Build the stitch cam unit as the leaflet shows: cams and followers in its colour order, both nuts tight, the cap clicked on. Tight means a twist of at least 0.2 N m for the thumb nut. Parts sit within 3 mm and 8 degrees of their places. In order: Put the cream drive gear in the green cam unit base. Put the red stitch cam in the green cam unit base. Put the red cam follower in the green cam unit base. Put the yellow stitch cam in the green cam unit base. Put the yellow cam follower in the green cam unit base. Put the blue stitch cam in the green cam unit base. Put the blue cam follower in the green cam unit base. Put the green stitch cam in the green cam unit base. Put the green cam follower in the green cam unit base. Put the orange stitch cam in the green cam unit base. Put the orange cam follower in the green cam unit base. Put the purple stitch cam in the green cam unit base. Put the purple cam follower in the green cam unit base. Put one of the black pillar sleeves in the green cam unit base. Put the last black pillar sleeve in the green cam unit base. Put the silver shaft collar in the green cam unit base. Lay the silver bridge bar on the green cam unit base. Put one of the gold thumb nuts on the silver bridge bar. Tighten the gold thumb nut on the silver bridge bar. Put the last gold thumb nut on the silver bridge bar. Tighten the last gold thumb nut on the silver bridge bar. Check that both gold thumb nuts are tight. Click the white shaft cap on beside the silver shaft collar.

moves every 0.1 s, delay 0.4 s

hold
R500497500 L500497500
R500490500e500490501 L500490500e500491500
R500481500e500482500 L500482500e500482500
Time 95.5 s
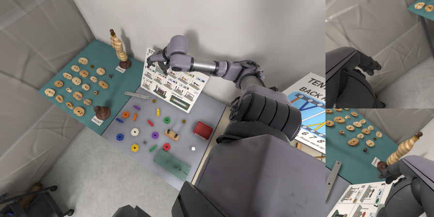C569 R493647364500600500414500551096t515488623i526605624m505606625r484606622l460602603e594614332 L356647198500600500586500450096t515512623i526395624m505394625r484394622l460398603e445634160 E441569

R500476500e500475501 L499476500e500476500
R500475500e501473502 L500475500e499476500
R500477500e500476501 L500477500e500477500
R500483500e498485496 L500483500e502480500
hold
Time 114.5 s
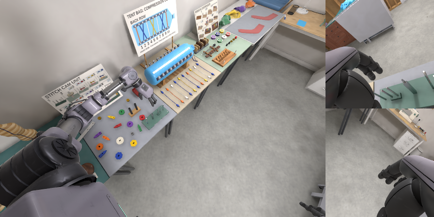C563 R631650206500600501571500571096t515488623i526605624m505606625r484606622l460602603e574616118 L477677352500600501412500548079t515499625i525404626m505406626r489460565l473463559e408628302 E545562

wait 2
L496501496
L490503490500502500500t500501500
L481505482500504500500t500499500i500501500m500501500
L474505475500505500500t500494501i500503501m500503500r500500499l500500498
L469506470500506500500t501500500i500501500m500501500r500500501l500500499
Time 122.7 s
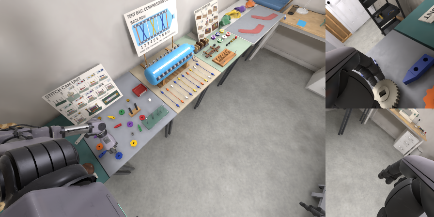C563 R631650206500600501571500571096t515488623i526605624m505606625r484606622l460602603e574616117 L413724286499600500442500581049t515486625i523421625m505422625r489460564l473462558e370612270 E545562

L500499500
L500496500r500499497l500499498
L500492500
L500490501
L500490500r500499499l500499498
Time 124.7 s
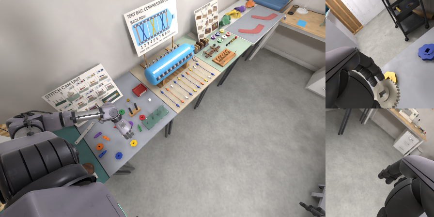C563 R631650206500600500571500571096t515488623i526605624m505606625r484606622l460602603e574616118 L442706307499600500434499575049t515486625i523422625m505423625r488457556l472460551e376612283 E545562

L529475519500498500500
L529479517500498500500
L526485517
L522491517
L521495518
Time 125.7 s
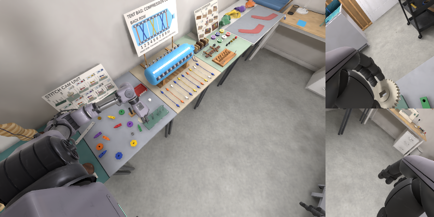C563 R631650206500600500571500571096t515488623i526605624m505606625r484606622l460602603e574616118 L470687326499600499430500571049t515486625i523422625m505423625r488457556l472460551e396629291 E545562

L519506516
L515508513
L511507509
L507504506
hold
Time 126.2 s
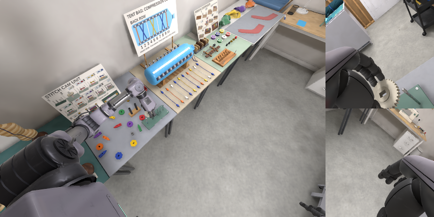C563 R631650206500600500571500571096t515488623i526605624m505606625r484606622l460602603e574616118 L481688336499600500429500571049t515486625i523422625m505423625r488457556l472460551e414638293 E545562

hold
hold
L500504500
L501507499501501500500
L501509499
L501508499
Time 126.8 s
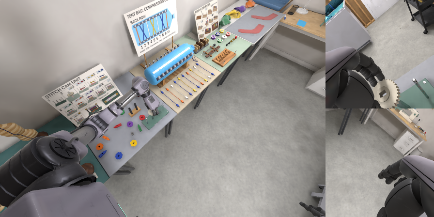C563 R631650206500600501571500571096t515488623i526605624m505606625r484606622l460602603e574616118 L485691340499600500429499571049t515486625i523422625m505423625r488457556l472460551e424641294 E545562

L500508500
L500508500
L500508500
L500507500
L500505500
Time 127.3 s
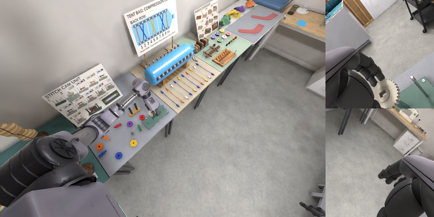C563 R631650206500600501571500571096t515488623i526605624m505606625r484606622l460602603e574616118 L485694339499600501430499572049t515486625i523422625m505423625r488457556l472460551e425642293 E545562

hold
hold
hold
L500501501
L500503502
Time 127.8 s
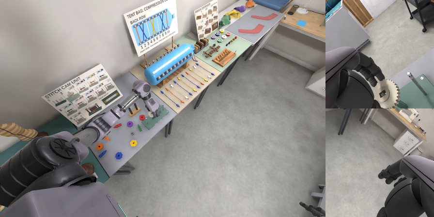C563 R631650206500600501571500571096t515488623i526605624m505606625r484606622l460602603e574616118 L485697339499600501430499572049t515486625i523422625m505423625r488457556l472460551e427643292 E545562

L500505501
L500506500
L500507500
L500507500
L500508500
L500510500
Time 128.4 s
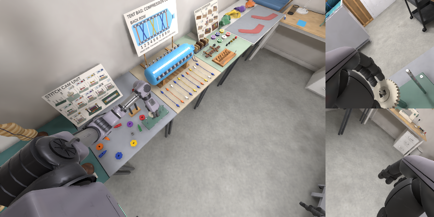C563 R631650206500600501571500571096t515488623i526605624m505606625r484606622l460602603e574616118 L485699340499600501430499572049t515486625i523422625m505423625r488457556l472460551e428643292 E545562

L500512500
L500513500t500488498
L500514500
L500514500
L500514499
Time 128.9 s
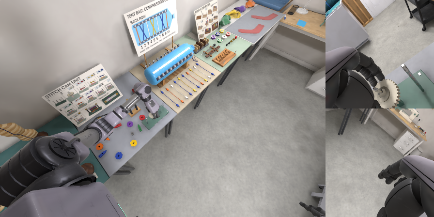C563 R631650206500600501571500571096t515488623i526605624m505606625r484606622l460602603e574616118 L485703340499600501430499571048t515486625i523422625m505423625r488457556l472460551e429644291 E545562

L500513499
L500508500
hold
L500500500
hold
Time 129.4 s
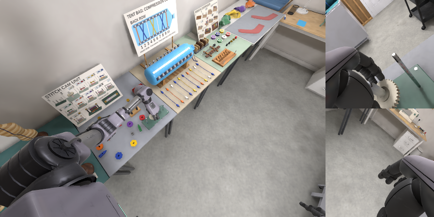C563 R631650206500600501571500571096t515488623i526605624m505606625r484606622l460602603e574616118 L485711340499600501430499572048t514486624i523422625m505423625r488457556l472460551e433645290 E545562

Lt501491499i500504500m500505499
Lt500497500i500501500m500502500
Lt500501500i500499500m500499500
hold
Lt500501500i500499500m500499500
Li500499500m500499500
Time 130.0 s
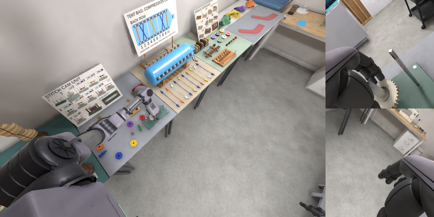C563 R631650206500600501571500571096t515488623i526605624m505606625r484606622l460602603e574616118 L485712340499600501430499571049t514486624i523422625m505423625r488457556l472460551e434645290 E545562

Lt500503500i500497500m500497500
Lt500505500i501494500m500493500r500501503l500501502
Lt501504500r500501505l500501504
Li500497500r500501505l500501505
Lr500501505l500501505
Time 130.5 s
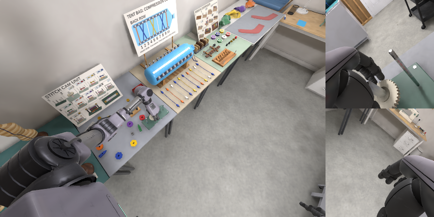C563 R631650206500600501571500571096t515488623i526605624m505606625r484606622l460602603e574616118 L485712340499600501430499571053t514488624i523420625m505421626r488457556l472460551e434645290 E545562

Lr500501505l500501504
Lr500501504l500501503
Ll500501502
hold
hold
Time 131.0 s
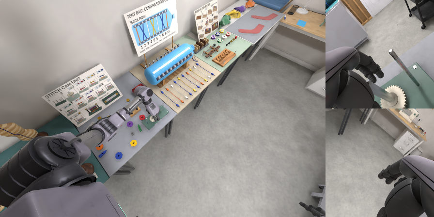C563 R631650206500600501571500571096t515488623i526605624m505606625r484606622l460602603e574616118 L485712340499600501430499571063t515492624i524414625m505414626r489459562l473462557e434645290 E545562

L500493500r500500501
L501485500
L500476501
L500470500t500499500
L499466500499500500500
L500467500
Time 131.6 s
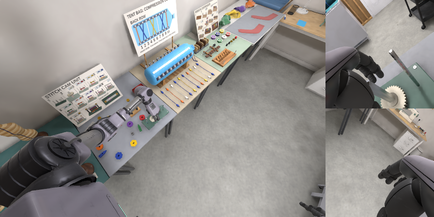C563 R631650206500600501571500571096t515488623i526605624m505606625r484606622l460602603e574616118 L485711340499600501430499572063t515492624i524414625m505414626r489460566l473463559e433645290 E545562

L500468501499499500500
L498472501499496500500m500501500
L494482502499491500500
L491492503499486500500i500501500
L490498504500483500500
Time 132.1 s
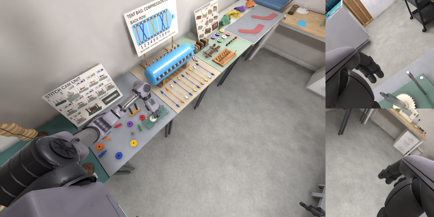C563 R631650206500600501571500571096t515488623i526605624m505606625r484606622l460602603e574616118 L485696340499600501430499571063t515492624i524414625m505414626r489460566l473463559e426643292 E545562

L489500504500483499500
L489500503500483499500t500499500
L489500503500483500500
L490500503500483500500
L490500504500483499500t500499500
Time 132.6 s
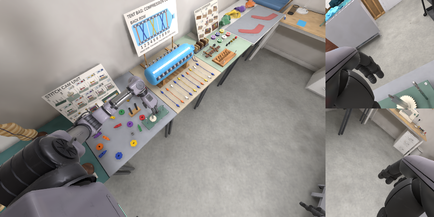C563 R631650206500600501571500571096t515488623i526605624m505606625r484606622l460602603e574616117 L481688341499600500417499555062t515492624i524415625m505415626r489460566l473463559e412637294 E545562

L489500504500483499500i500501500m500501500
L489501504500483500500i500501500
L489501504500482500500
L489500504501482500500
L489500503501483500500
